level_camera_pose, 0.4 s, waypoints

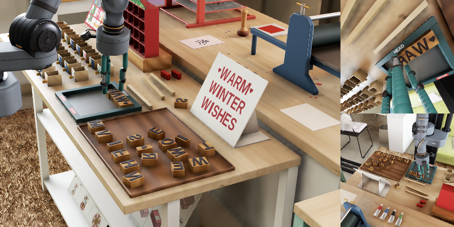R -180 725 1671, -8 98 17, 44 19 -88, 47. Base. Camera 766, 1 44 90, 100 -1 0
R455681668492598517544519412047 B500500500

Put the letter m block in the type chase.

R455681668492598517544519412062
